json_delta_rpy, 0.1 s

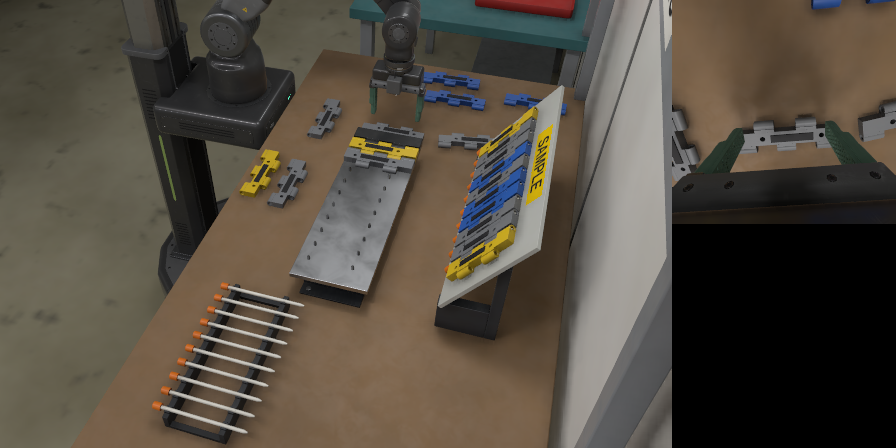R 480 -34 52, 0 0 -100, 100 -2 0, 98. Base. Camera 740 -1357 1009, -21 68 -70, 96 29 -1

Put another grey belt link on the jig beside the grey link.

{"arm": {"position": {"x": -0.4, "y": -0.1, "z": -9.4}}}
